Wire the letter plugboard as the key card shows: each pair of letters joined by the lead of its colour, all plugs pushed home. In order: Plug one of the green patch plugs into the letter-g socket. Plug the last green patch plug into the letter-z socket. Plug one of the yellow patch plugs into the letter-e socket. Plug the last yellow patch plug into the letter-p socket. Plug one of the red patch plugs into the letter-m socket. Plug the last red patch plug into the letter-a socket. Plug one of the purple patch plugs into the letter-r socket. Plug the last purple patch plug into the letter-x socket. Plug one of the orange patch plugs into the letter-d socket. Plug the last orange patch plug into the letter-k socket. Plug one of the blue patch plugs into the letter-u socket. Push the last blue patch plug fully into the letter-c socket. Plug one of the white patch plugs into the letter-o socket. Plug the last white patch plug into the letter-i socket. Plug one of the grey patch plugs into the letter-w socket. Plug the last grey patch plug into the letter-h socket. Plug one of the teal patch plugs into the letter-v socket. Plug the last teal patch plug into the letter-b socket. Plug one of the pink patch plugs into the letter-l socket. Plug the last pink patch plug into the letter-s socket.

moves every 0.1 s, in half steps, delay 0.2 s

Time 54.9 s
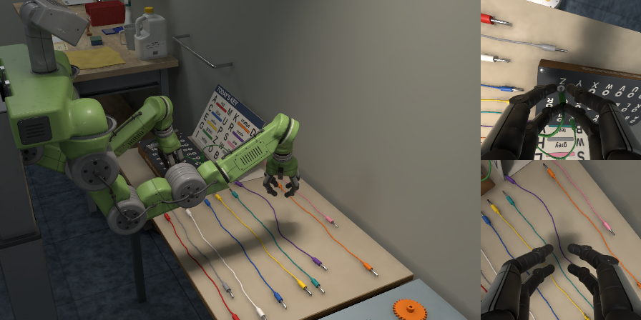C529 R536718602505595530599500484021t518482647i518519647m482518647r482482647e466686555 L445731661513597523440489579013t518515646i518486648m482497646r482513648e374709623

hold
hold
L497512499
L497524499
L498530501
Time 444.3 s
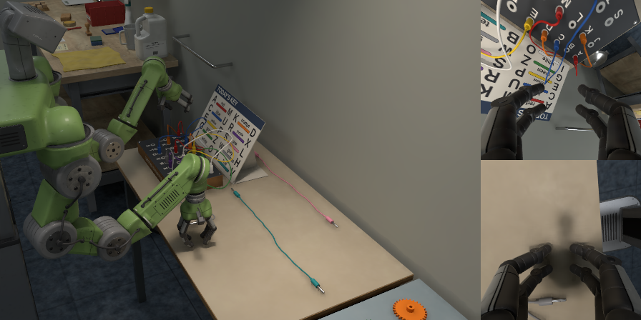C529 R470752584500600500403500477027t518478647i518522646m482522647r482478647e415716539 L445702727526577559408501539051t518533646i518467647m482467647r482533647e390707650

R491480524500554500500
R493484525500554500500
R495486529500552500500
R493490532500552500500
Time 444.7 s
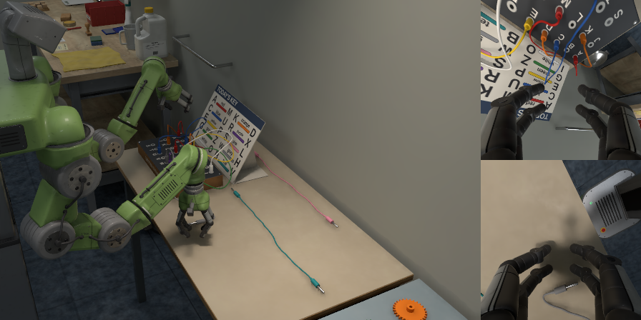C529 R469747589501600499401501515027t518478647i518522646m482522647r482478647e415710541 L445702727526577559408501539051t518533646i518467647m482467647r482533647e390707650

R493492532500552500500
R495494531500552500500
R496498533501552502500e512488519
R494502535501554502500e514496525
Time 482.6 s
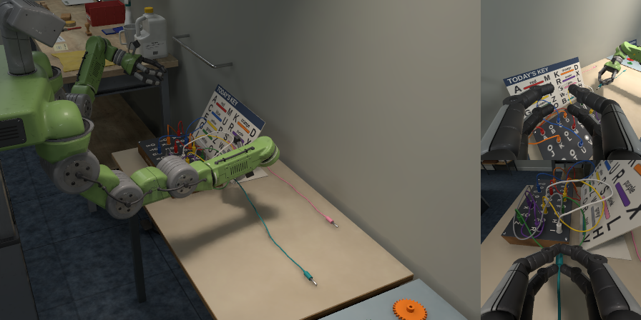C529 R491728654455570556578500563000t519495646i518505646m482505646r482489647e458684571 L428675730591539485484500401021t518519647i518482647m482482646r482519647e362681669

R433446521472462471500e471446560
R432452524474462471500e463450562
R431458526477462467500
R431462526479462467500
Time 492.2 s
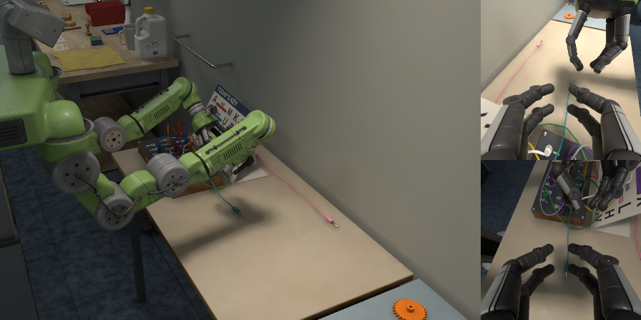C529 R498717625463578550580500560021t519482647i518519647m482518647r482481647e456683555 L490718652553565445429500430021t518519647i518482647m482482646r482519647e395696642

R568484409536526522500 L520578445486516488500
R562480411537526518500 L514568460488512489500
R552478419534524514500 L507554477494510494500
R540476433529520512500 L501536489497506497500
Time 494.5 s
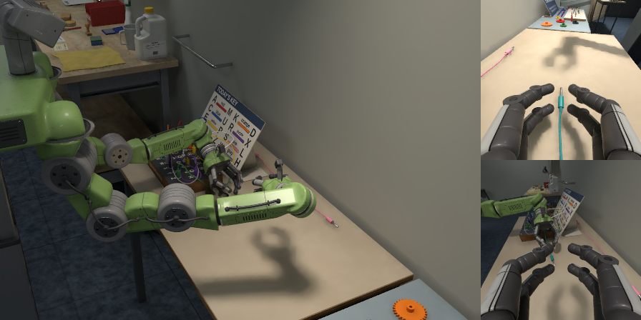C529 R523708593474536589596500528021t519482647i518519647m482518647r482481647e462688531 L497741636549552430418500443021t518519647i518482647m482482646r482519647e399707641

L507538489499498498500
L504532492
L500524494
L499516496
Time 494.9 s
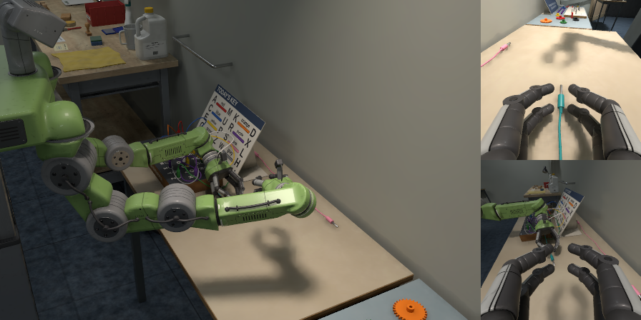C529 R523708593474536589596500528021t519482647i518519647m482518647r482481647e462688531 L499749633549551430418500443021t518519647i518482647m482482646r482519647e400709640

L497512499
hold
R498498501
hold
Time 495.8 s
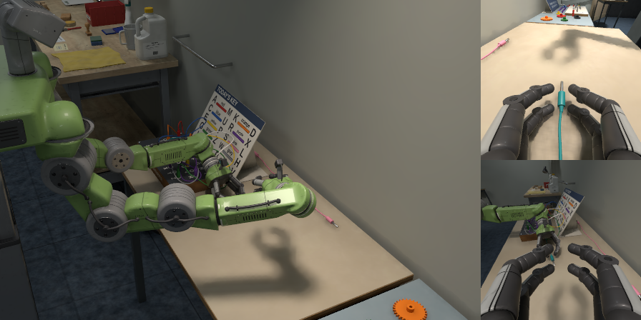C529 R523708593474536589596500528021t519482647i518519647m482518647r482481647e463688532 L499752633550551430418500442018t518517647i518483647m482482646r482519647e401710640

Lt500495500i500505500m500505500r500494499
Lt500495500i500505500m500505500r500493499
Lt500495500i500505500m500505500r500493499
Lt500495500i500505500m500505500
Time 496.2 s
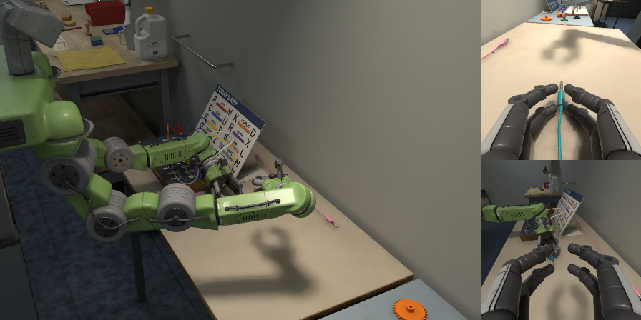C529 R523708593474536589596500528021t519482647i518519647m482518647r482481647e463688532 L499752633550551430418500442005t518510647i518489647m482489647r482517647e401710640

Lt500496500i500505500m500505500r500493499
Lm500504500r500493499
Lt500498499i500502499m500501499r500497499
Lt500495497i500508496m500506497r500492497
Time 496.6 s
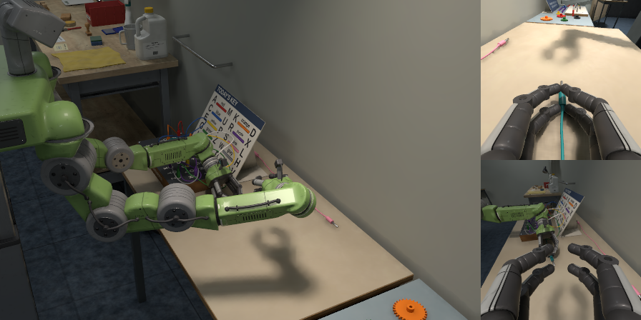C529 R523708593474536589596500528021t519482647i518519647m482518647r482481647e463688532 L499752633550551430418500442000t518506647i518493648m482494647r482514648e401710640

Lt500490495i500515492m500514493r500485493
Lt500485492i500522488m500520489r500477489
Lt500485492i500522488m500520489r500477489
Li500522488
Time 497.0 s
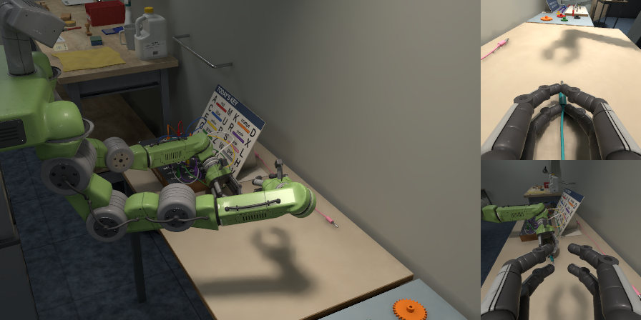C529 R523708593474536589596500528021t519482647i518519647m482518647r482481647e463688532 L499752633550551430418500442000t518505646i518494647m482495646r482513647e401710640

hold
hold
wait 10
L498492501503502501500
L499476503506504505500
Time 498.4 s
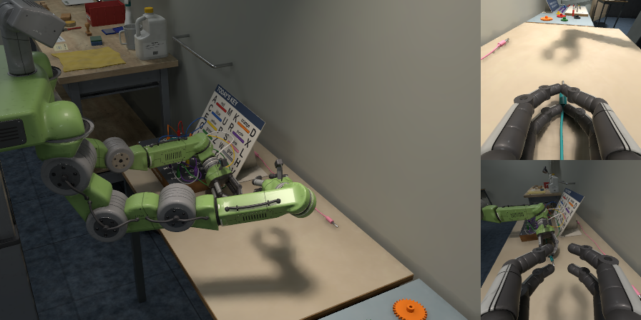C529 R523708593474536589596500528021t519482647i518519647m482518647r482481647e463688532 L499752633550551430418500442000t518504646i518494647m482496646r482512647e401710640

L502448508511508507500
L505428515518510511500
L509412529529512518500
L514408544539512525500
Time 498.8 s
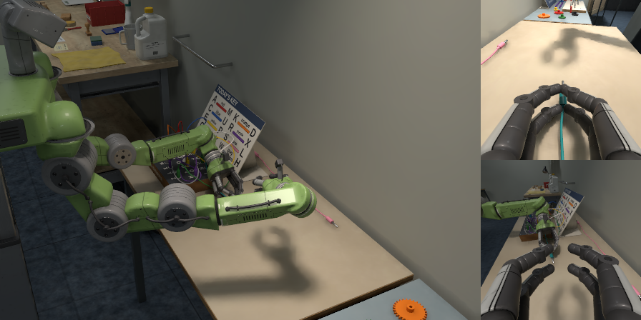C529 R523708593474536589596500528021t519482647i518519647m482518647r482481647e462688532 L500743635543559432416500446000t518504646i518494647m482495646r482512647e404704641

L514414556546512527500
L512426563548512527500
L507434569550512524500
L502440571552514523500
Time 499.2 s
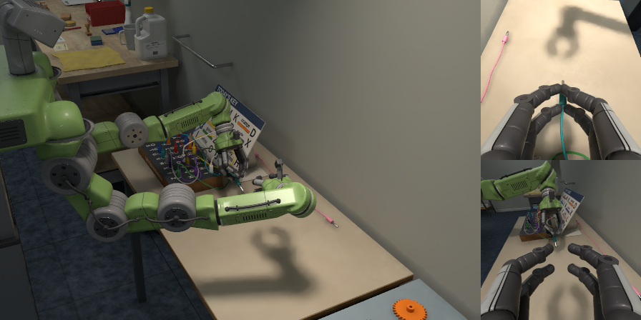C529 R523708593474536589596500528021t519482647i518519647m482518647r482481647e462688531 L503725649522587455411500455000t518504646i518494647m482495646r482512647e417683644

L495446577551516522500
L489452579550518520500
Re504496501 L482458583550520518500e531466499
Re501506502 L475464588549524516500
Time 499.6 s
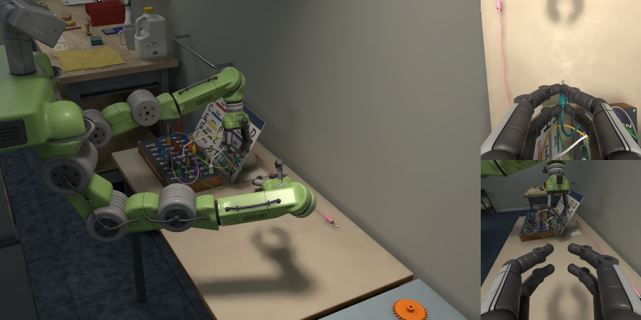C529 R523708593474536589596500528021t519482647i518519647m482518647r482481647e462688531 L502716664506599484406500465000t518504646i518494647m482495646r482512647e427666645

L466468591548528512500
L458470593547532508500
L449476592544536505500
L442480590539540502500
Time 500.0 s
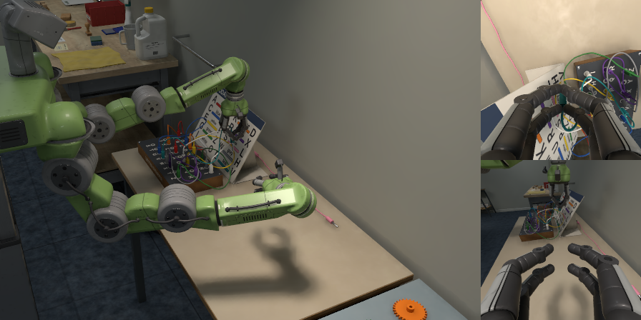C529 R523708593474536589596500528021t519482647i518519647m482518647r482481647e462688531 L496708684498598518401501484000t518504646i518494647m482495646r482512646e428668645

L434484588532542502500
L427488586527544500500
L422492584522546497500
L419494580518548496500
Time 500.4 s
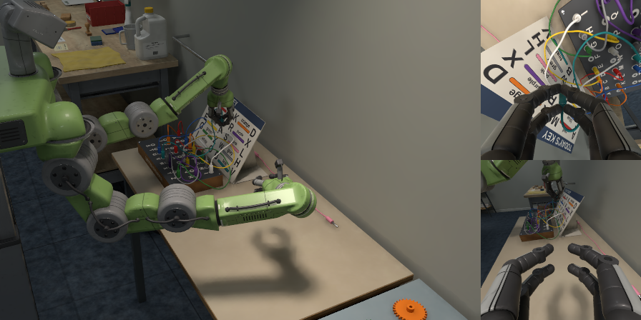C529 R523708593473536589596500528021t519482647i518519647m482518647r482481647e462688531 L483704704507591541401501516000t518504646i518494647m482495646r482512647e418685647

L413498576513552496500
L410504573510554497500
L410510566504554499500
L412516559502554499500
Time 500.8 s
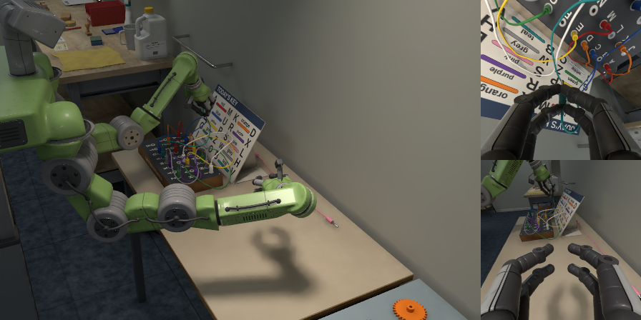C529 R523708593473536589596500528021t519482647i518519647m482518647r482481647e462688531 L466704721527586544414501552000t518504646i518494647m482495646r482512647e403698655

L414528553501556502500
L418540547499554503500
L434550536499544503500
L451556524500534500500
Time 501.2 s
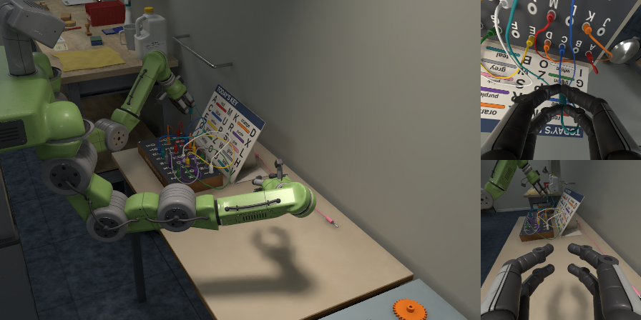C529 R523708593474536589596500528021t519482647i518519647m482518647r482481647e463688531 L448710732542586530442500582000t518504646i518494647m482495646r482512647e388703663

L472548511500522500500
L488534502501512497500
L496518499
hold
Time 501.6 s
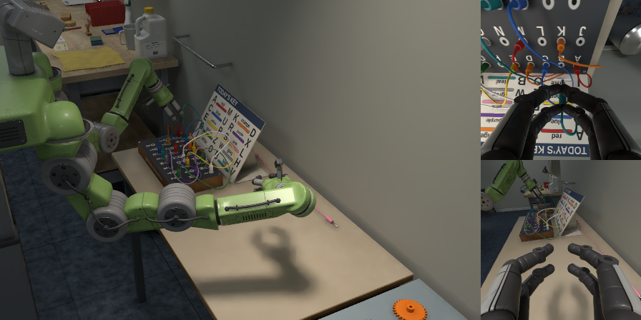C529 R523708593474536589596500528021t519482647i518519647m482518647r482481647e463688531 L441720736547586521458500591000t518504646i518494647m482495646r482512647e382708665

L499498498
hold
hold
hold
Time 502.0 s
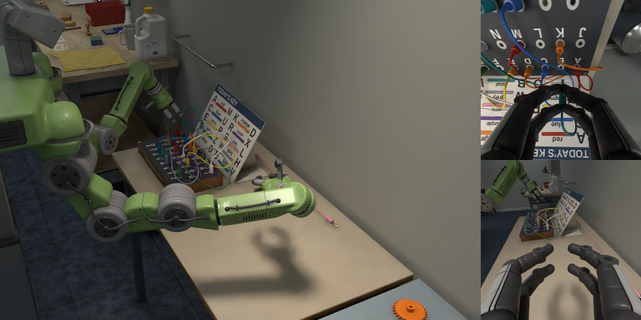C529 R523708593474536589596500528021t519482647i518519647m482518647r482481647e463688532 L441721736547586522458500591000t518504646i518494647m482495646r482512647e382708664

hold
L499496496
hold
L499498498
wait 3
Lt500506500i500496500m500512494r500486495
hold
Lt500507500r500486494
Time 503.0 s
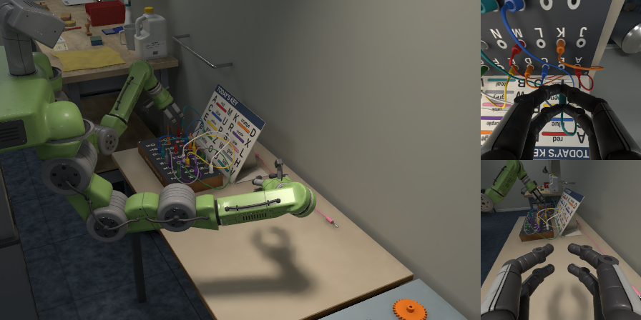C529 R523708593474536589596500528021t519482647i518519647m482518647r482481647e463688532 L441721736547586522458500591000t518505646i518494647m482495646r482512647e382708664

Lt500506501i500496500
Li500495500m500513493r500487494
Li500495500m500511495r500490496
hold
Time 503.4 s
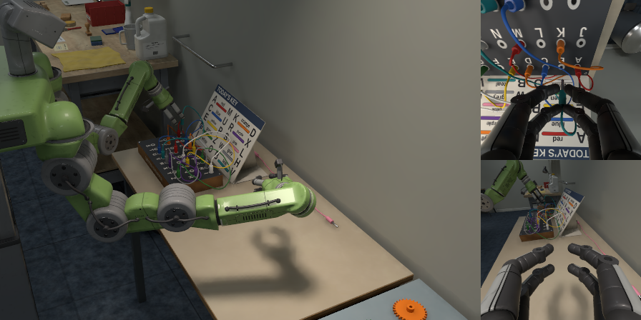C529 R523708593474536589596500528021t519482647i518519647m482518647r482481647e463688532 L441721736547586522458500591008t518513647i518490646m482495646r482512647e382708664

hold
hold
L493508498501500497500
L487518498503500497500
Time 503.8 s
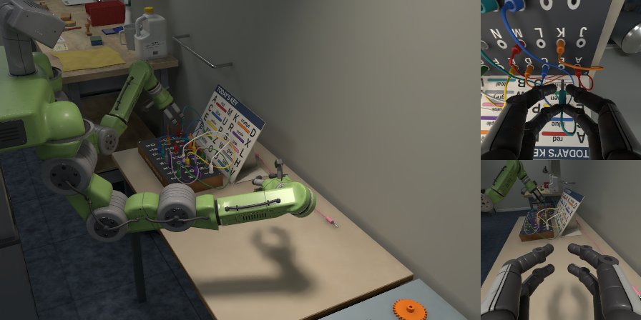C529 R523708593474536589596500528021t519482647i518519647m482518647r482481647e463688532 L441721736547586522458500591013t518514647i518486646m482495646r482512647e382708664

L485522499503500495500
L487522498503500495500
L485520499503500495500
L485520499503500495500
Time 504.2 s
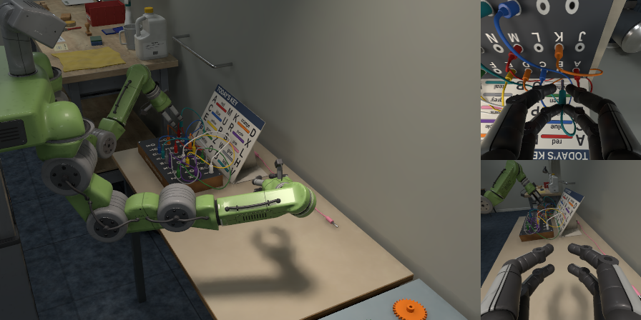C529 R523708593474536589596500528021t519482647i518519647m482518647r482481647e463688532 L439725736549584523458500591013t518514647i518485646m482495646r482512647e379713662

L487518498505500494500
L487518498503500495500
L491514499501500497500
L497512499
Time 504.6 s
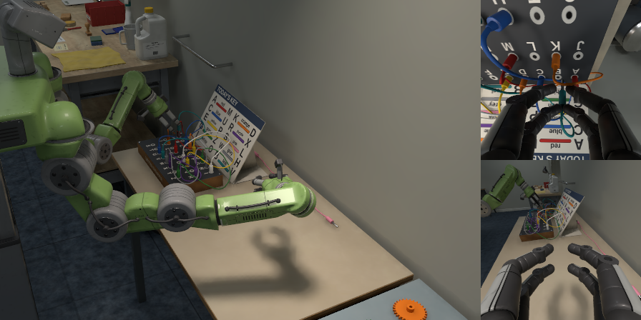C529 R523708593474536589596500528021t519482647i518519647m482518647r482481647e463688532 L437729736552581525458499591013t518514647i518485646m482495646r482512647e376717659

L514508491
L529502486
L538498486
L538498486
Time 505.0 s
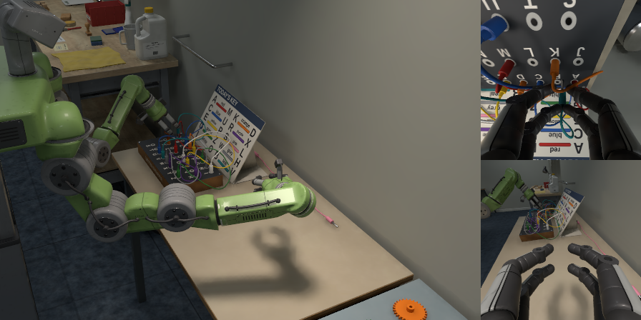C529 R523708593474536589596500528021t519482647i518519647m482518647r482481647e463688532 L438731735553581525458499591013t518515647i518485646m482495646r482512647e377717658

L537498484
L532498488
L511498494
L486496502
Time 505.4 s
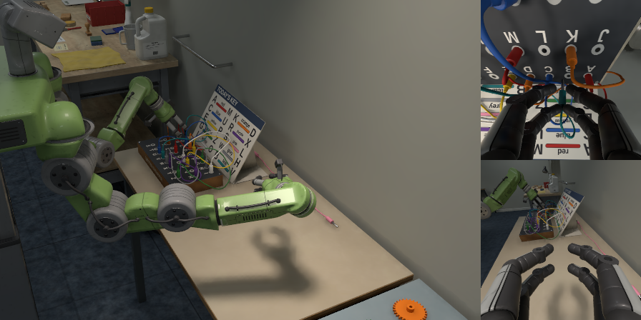C529 R523708593474536589596500528021t519482647i518519647m482518647r482481647e463688532 L447732732553581525458499591013t518515647i518485646m482495646r482512647e380717657

L471496507
L468498510
L475498506
L480498504
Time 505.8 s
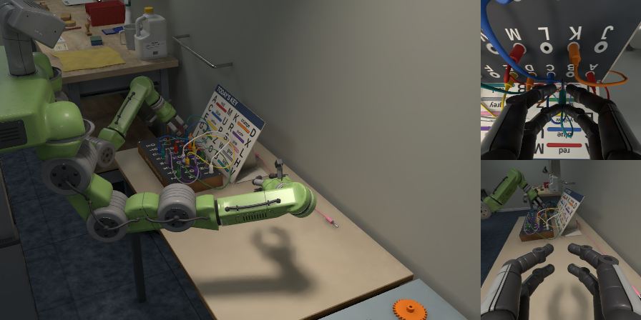C529 R523708593474536589596500528021t519482647i518519647m482518647r482481647e463688532 L444731733553581525458499591013t518515647i518485646m482495646r482512647e378717657

L488498502
L494498500
hold
hold
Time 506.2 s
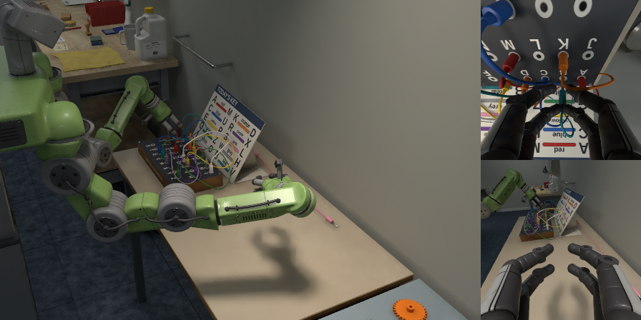C529 R523708593474536589596500528021t519482647i518519647m482518647r482481647e463688531 L441731734553581525458499591013t518515647i518485646m482495646r482512647e377717658

L498500501501500496500
L498502501500500494500
L497504499501500496500
L497506499
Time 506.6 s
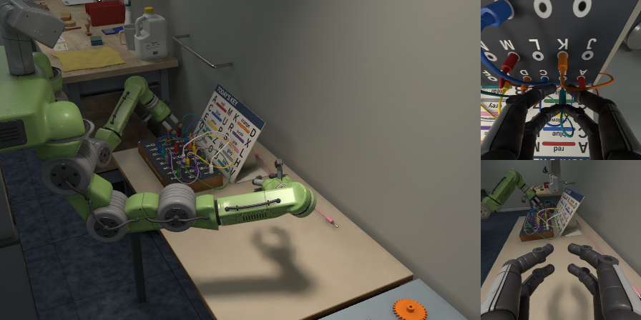C529 R523708593474536589596500528021t519482647i518519647m482518647r482481647e463688532 L441731734555580525458500591013t518515647i518485646m482495646r482512647e376718657

L497510499
L497510499
hold
L499500498
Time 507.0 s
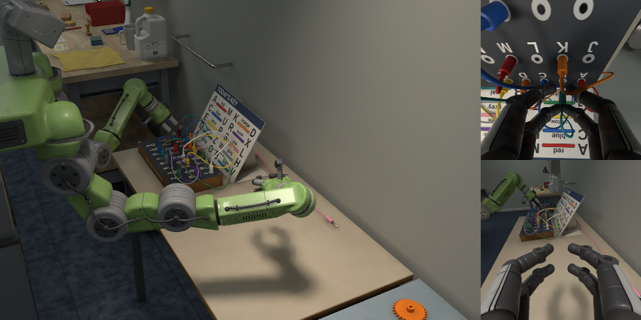C529 R523708593474536589596500528021t519482647i518519647m482518647r482481647e463688532 L440734734555579525458500591013t518515647i518485646m482495646r482512647e376719656

hold
hold
L500508500493500511500
L500518500490500522500
L500524500492500519500
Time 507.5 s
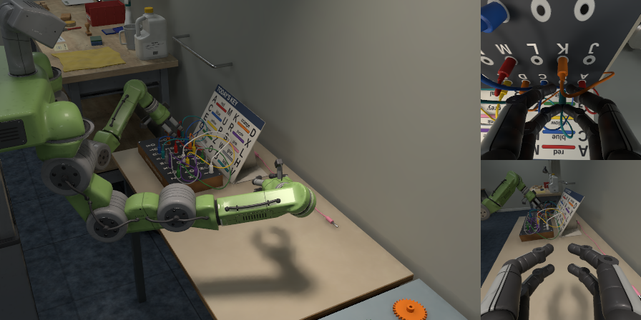C529 R523708593474536589596500528021t519482647i518519647m482518647r482481647e463688532 L440734734555580525458500591013t518515647i518485646m482495646r482512647e377718657

L500530500
L502534499
L502542499
L503536501
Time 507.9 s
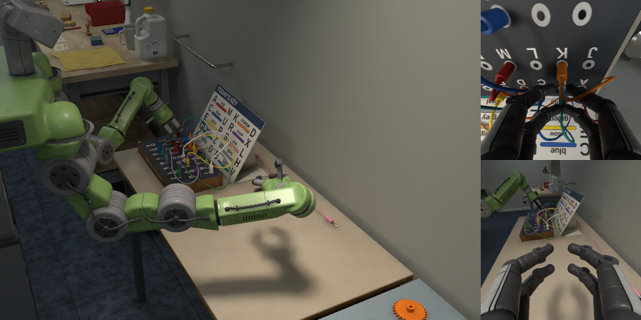C529 R523708593474536589596500528021t519482647i518519647m482518647r482481647e463688532 L441737734547586522458500591013t518515647i518485646m482495646r482512646e379716659

L503528501
Lr500494498
L502522499
L497508499m500507497
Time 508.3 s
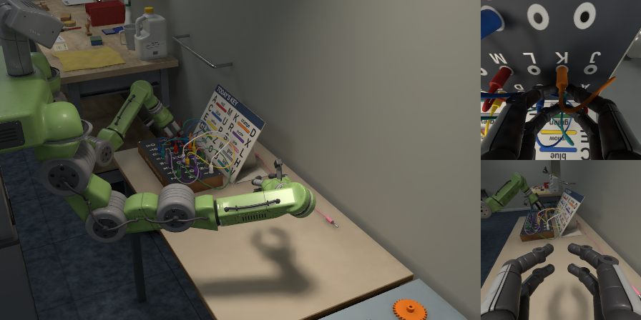C529 R523708593474536589596500528021t519482647i518519647m482518647r482481647e463688532 L441739734547585522458500591013t518515647i518485646m482495646r482512646e379717659

L495494497
L496492499
hold
hold
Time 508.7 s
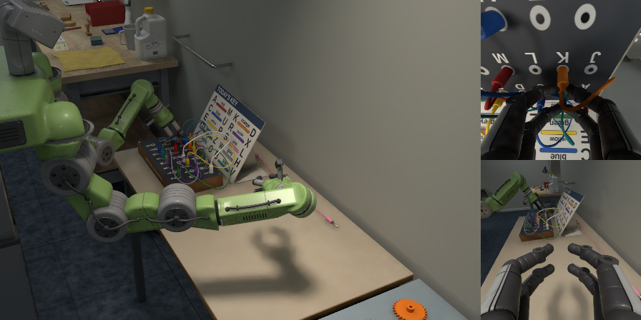C529 R523708593474536589596501528021t519482647i518519647m482518647r482481647e463688532 L441739734546586521458500591013t518515647i518485646m482495646r482512646e379716659

Lr500494498
L497496499
hold
hold
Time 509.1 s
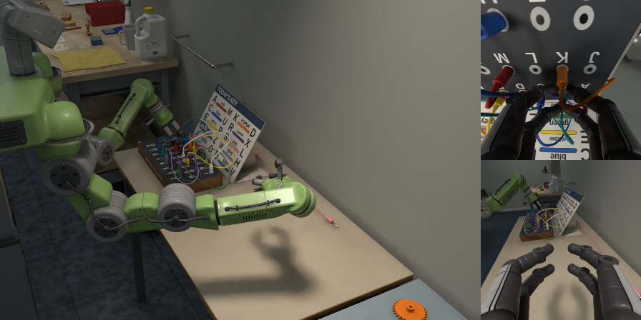C529 R523708593474536589596500528021t519482647i518519647m482518647r482481647e463688531 L440739734546586521458501591013t518515647i518485646m482496646r482512646e379716659

L497496499
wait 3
R498498494500502500500 Lt500503500i500497500m500484501r500508501
R499496490497504499500 Lt500504500i500496500m500480501r500510501
R500492479493506498500 L497494499r500510501
R500486466488510495500 L497490499m500494500r500503500
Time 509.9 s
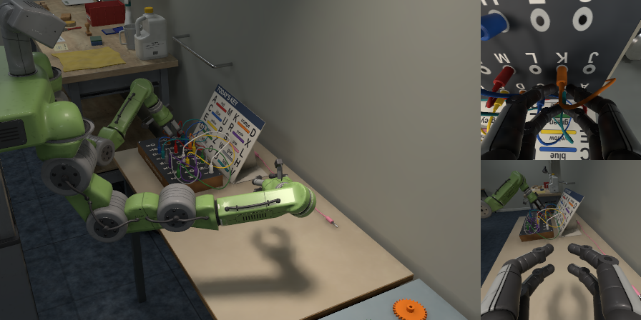C529 R523708593474536590596501527021t519482647i518519647m482518647r482481647e462688531 L440738734546586521458500591016t518516647i518484646m482490646r482514646e379716659

R499478450477516495500 L497480497m500501500
R501468437469524495500 L496468495m500503500
R503466430463528495500 L496448493499500503500r500499500
R506468427459530496500 L497430490
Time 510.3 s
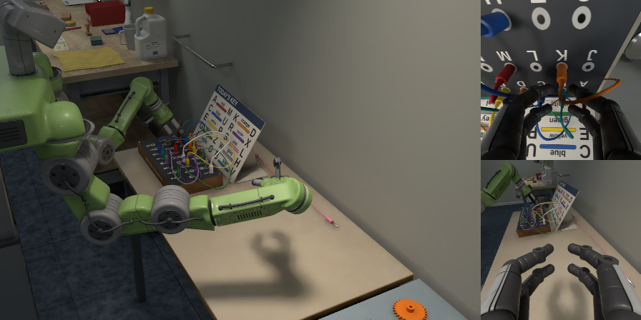C529 R524705584485548586598500517021t519482647i518519647m482518647r482481647e456687528 L440735734546586521458500591021t518519647i518482646m482479646r482520647e379715660

R509472424460530500500 L505412482497496505500m500501500
R512476419461532502500 L514402472495492510500
R513484422463528503500 L528406457493490513500
R512488431470524503500 L540418441493486513500
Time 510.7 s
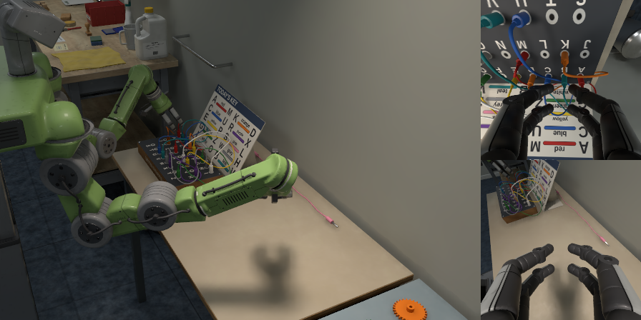C529 R526699568504572570600500494021t519482647i518519647m482518647r482481647e451681525 L440719731543588521456500590021t518519647i518481646m482481646r482519647e383705662

R509492449478518503500 L548436426493482513500
R506492467486512502500 L552452414493478511500
R501494483492506502500 L555468409494476508500
L556482407495476506500
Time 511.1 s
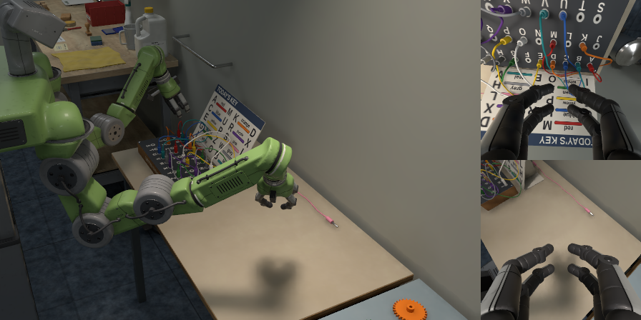C529 R529697554512584553597500478021t519482647i518519647m482518647r482481647e451676524 L449704718532592521446500584021t518519647i518482646m482481646r482519647e392693657

R498498501 L556492407495476504500
L556500405497476503500
L556506407498474501500
L556510407498472501500
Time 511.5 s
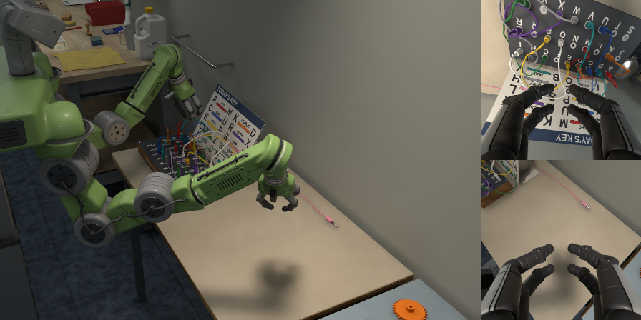C529 R530697553512585551597500476021t519482647i518519647m482518647r482481647e451676524 L461700698525594523431500573021t518519647i518481646m482481646r482519647e398689645

L557514408498472501500
L558518410500472500500
L558524412499470498500
L561528414497468499500
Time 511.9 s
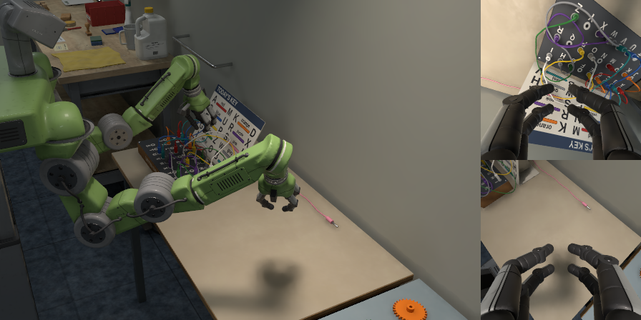C529 R530697553512585551597500476021t519482647i518519647m482518647r482481647e451676525 L474703678518594527418500557021t518519647i518481646m482481646r482519647e404687634

L561528415496468501500
L562530417494466502500
L563532421488464502500
L562534426482462502500
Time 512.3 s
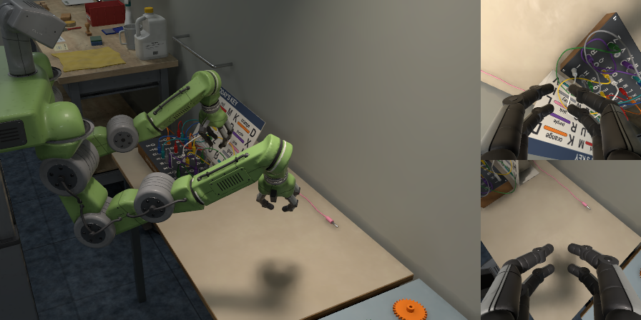C529 R530697553512585551597500476021t519482647i518519647m482518647r482481647e451676525 L488709659510595530406499535021t518519647i518481646m482481646r482519647e414682626

L557530436473460500500
L549524444464460499500e554456510
L533514460458464499500e539474525
Re504498501 L521508472455468496500e526494536
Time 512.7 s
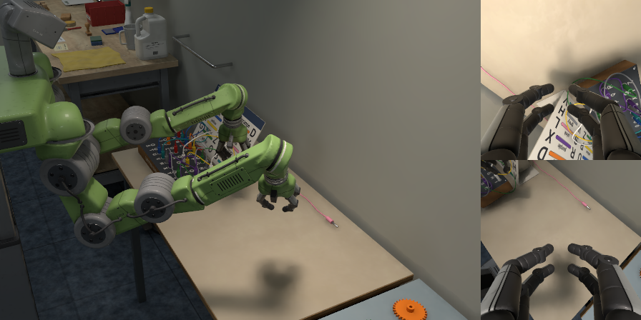C529 R530697553512585551597500476021t519482647i518519647m482518647r482481647e451676525 L501717643500599516400499506021t518519647i518481646m482481646r482519647e427671624

Re504496501 L511502482451474492500e507506542
Re504496501 L503496489448476489500e492516547
L494492495448478487500
L489488497447480485500
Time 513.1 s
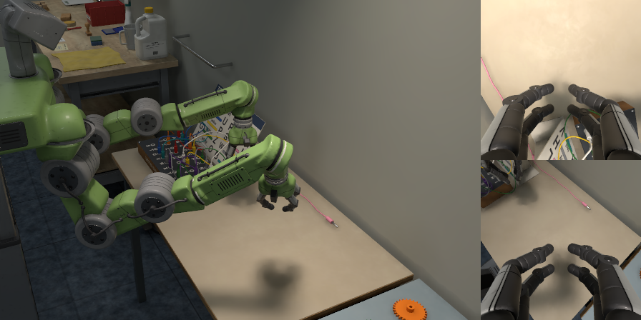C529 R530697553512585551597500476021t519482647i518519647m482518647r482481647e451675525 L506719635502599484401499483021t518519647i518481646m482481646r482519647e429671632

L483486499446484483500
L478484503446486483500
L477484505453488484500
L478484505460490486500
